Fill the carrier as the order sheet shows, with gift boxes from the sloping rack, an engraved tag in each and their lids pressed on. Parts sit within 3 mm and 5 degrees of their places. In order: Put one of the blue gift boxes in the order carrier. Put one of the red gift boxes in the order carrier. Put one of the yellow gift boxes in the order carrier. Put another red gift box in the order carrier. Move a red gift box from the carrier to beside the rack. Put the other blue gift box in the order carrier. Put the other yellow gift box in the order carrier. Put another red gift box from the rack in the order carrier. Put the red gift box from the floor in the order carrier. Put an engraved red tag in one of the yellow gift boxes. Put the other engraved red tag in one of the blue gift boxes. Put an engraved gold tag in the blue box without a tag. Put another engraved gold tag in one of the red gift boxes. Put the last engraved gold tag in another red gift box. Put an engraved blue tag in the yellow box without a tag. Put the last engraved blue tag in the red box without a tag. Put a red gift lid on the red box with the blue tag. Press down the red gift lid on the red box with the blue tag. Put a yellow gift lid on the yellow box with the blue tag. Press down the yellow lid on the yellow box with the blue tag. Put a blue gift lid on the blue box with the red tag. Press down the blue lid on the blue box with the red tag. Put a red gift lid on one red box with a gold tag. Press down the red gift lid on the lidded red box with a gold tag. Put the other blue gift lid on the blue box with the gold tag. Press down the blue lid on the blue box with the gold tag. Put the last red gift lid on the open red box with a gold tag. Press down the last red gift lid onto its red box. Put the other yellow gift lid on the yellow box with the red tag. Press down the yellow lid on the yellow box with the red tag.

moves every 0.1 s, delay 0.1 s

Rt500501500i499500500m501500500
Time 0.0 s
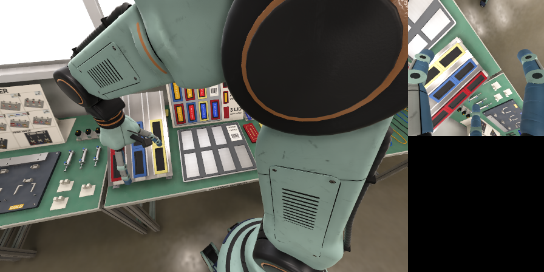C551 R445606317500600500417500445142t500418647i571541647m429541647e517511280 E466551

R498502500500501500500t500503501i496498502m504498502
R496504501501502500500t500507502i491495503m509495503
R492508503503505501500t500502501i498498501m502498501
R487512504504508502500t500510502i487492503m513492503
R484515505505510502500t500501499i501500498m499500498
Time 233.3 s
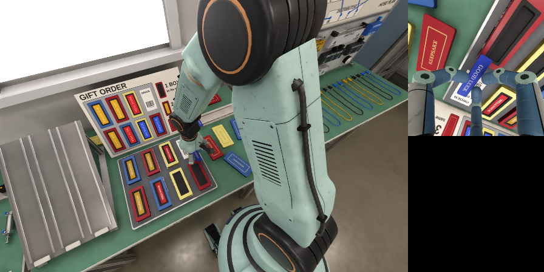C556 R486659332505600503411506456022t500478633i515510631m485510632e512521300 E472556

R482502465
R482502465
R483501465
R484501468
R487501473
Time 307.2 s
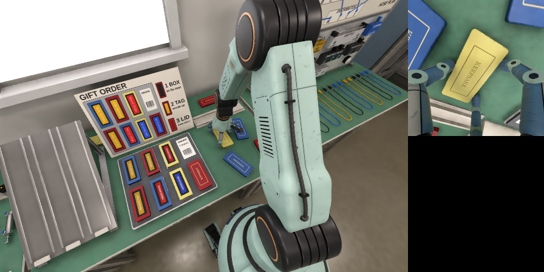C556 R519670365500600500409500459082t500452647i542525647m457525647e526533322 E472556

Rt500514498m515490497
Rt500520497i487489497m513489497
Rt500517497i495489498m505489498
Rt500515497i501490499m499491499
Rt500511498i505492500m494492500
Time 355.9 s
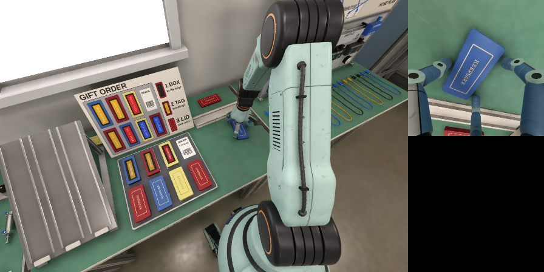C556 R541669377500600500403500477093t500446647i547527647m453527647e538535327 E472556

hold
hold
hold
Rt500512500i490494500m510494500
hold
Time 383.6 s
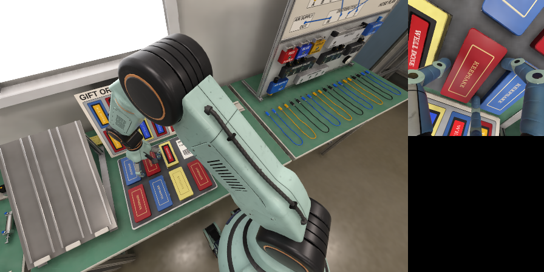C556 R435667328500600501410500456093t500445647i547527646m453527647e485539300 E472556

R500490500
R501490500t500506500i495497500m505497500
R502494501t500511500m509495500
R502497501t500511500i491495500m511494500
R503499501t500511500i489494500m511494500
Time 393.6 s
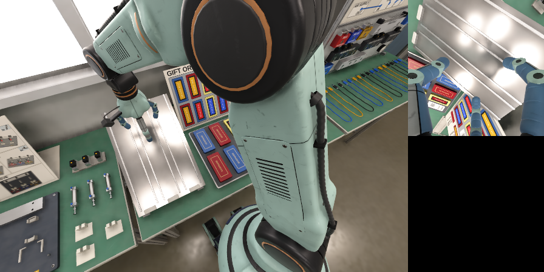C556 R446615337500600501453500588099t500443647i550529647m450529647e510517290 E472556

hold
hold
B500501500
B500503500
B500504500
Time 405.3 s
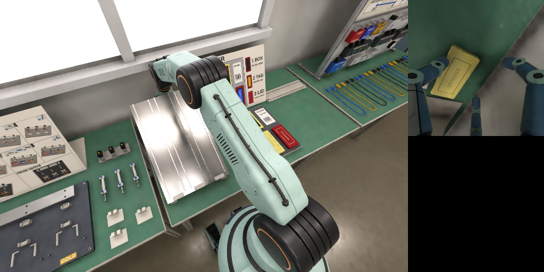C556 R451662407493599515459484590099t500442647i550529647m450529647e497564331 E472556

R514504505498500499500
R511503503498500499500
R508502502
hold
hold
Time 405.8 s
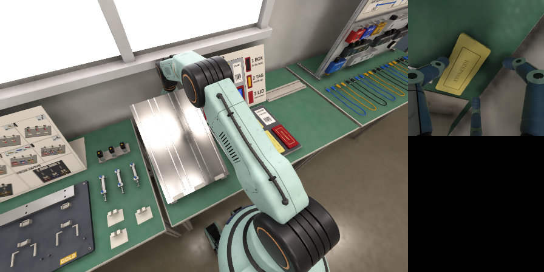C556 R457664409494599512460487591099t500442647i550529647m450529647e500565333 E472556

hold
R502501500499500500500
R504502500499500499500
R505503500498499499500
R505503500497499499500
R505504500498499499500
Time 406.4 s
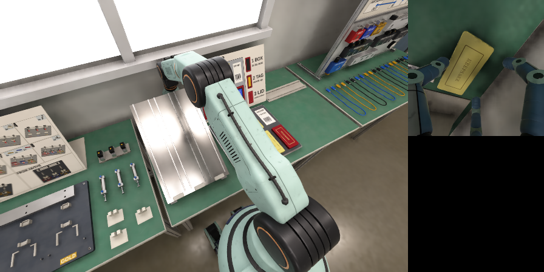C556 R458665409495599510459489591099t500442647i550529647m450529647e501566334 E472556

R504505499498499499500
R503505499498500499500
R502505500
R501505500
R500506500499500499500
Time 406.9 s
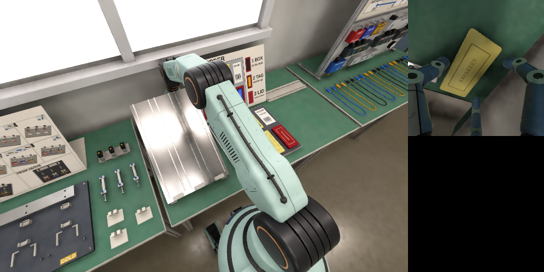C556 R460667408496600507458493591099t500442647i550529647m450529647e501569335 E472556

R500505500
R500503499
hold
R500500500
hold
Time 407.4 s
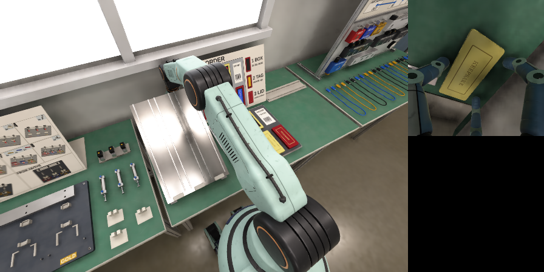C556 R460669408497600506458494591099t500442647i550529647m450529647e501571336 E472556

hold
R501501499
R501501498499500500500
R501501498
R501502498499500499500
R501502497498500499500
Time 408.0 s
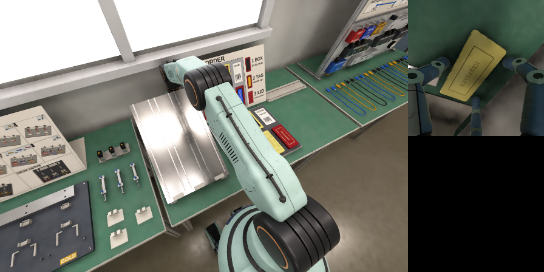C556 R461670408497600505458494591099t500442647i550529647m450529647e501571336 E472556

R500501497
R501501498499500499500
R501501497499500499500
R501501497
R501501498499500500500
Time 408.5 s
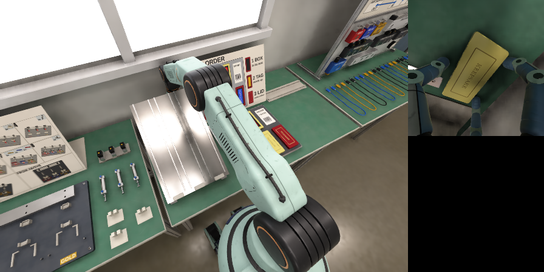C556 R461670406499600503458497591099t500443647i550529647m450529647e500571336 E472556

Rt500499500
hold
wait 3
R500500500t500505500i495497500m505497500
Rt500512500i490494500m510494500
Ri490494500m510494500
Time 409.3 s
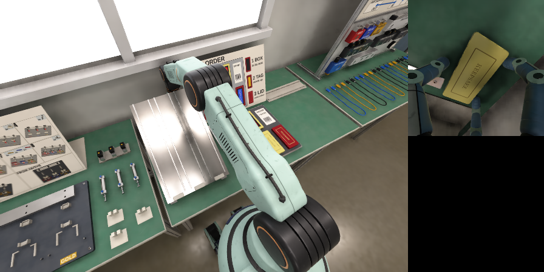C556 R461670405499600501458499591098t500443647i549529647m451529647e500571336 E472556

R500500500i491495500m509495500
Rt500498500i496497500m500499500
Rt500500499i499499500m501499500
Rt500506499i495495499m506495499
Rt500513498i489492497m514492497
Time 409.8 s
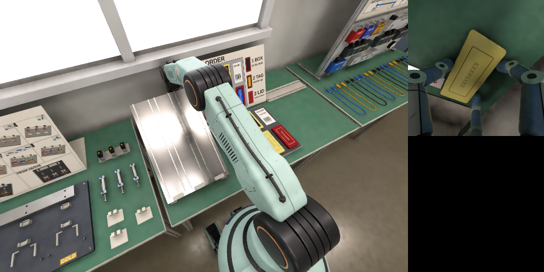C556 R461670405499600501458498591079t500450647i539523647m460524647e500571336 E472556

Rt500516498i485490496m517489496
Rt500515498i487491497m512491497
Rt500519497i489489498m509489498
Rt500516498i497490499m502490499
Rt500513498i503491500m497492500
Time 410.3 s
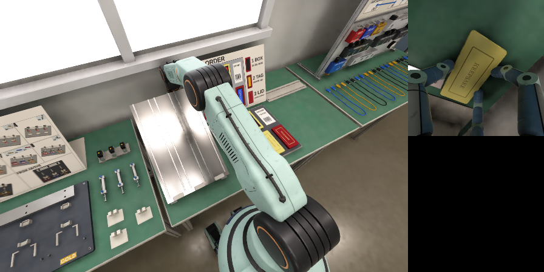C556 R461670405499600501458498591061t500452646i526521645m473521645e501571336 E472556

Rt500510499i507493501m493493501
Rt500508500i507495501m492496501
Rt500507500i507496501m493497501
Ri504496500m496497500
Rt500512498i499494499m501494499
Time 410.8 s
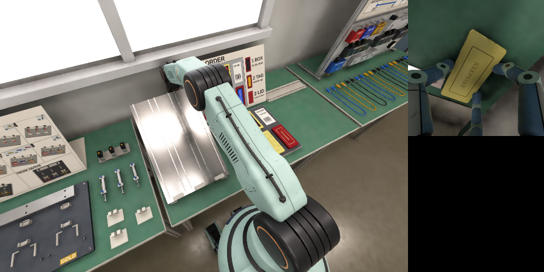C556 R461670405499600501458498591069t500451647i534521647m466521647e500571336 E472556

Rt500515498i493491498m507490498
Rt500516497i492490497m508489497
R500498500t500514498i494490498
R500496500t500513498i497491498m504490498
R500495500501500500500t500512499i499492499m501491499
R499494501502500501500t500511498i501493499m499492499
R496494502503500501500m499493499
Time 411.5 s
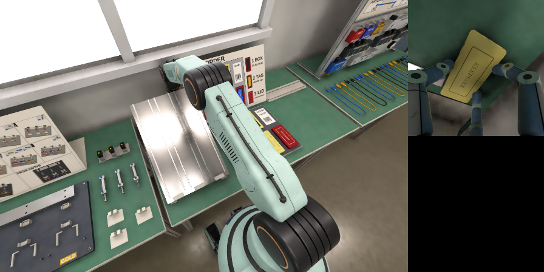C556 R461669406499600503458497591067t500451647i532520646m468520646e501570335 E472556

R495494503503501501500t500511499i496496499m505496499
R494494504503501502500t500512499i493495498m507495498
R494494504503500502500t500513499i493494498m508494498
R495494503503500502500m505492498
R495495503503501502500t500510499i498493499m502493499
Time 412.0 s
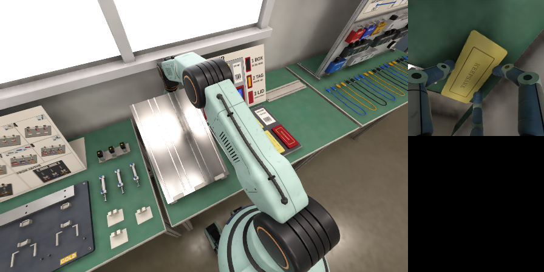C556 R458665408496600508459491591065t500453647i530522646m470522646e500567334 E472556

R495495503503501501500t500508499i501494500m499494500
R496496502t500507499i502497500m499497500
R498498501501500500500t500506499m498497500
Rm498498500
Ri499496500m500497500
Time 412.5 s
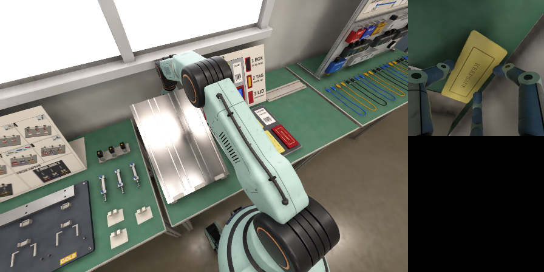C556 R456664409494599512460487591067t500452646i531522646m468522646e500565333 E472556

Rt500508499i497495499m503495499
Rt500509499i496495499m504495499
R498499499i497495499
R494499498501500501500t500508499i498496499m502496499
R488498497i500496500m500496500
R484496495502499501500t500507500i500497500m499497500
R481495494503499501500t500506500i501497500
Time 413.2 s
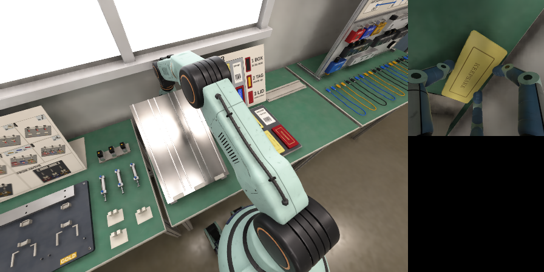C556 R453663408494599513460485590066t500452646i531522646m469522646e499565332 E472556

R480495494503499501500
R480497493503499501500
R480498493503500502500i499497499
R480497492m501497499
R478497491501499501500t500507499
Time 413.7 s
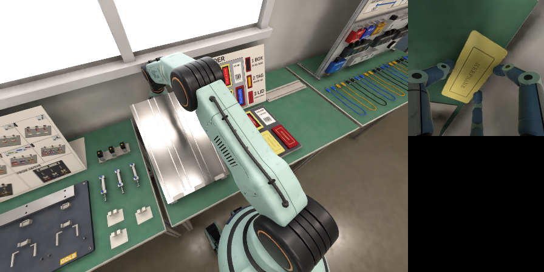C556 R442661404491598518460479589066t500452647i531522646m469522646e495564329 E472556

R477498490i499496500m502496499
R476498489501500500500t500508499i498496500
R477497489502500500500i497495500m503495500
R477497490
R478498490501499501500i498496499m501496499
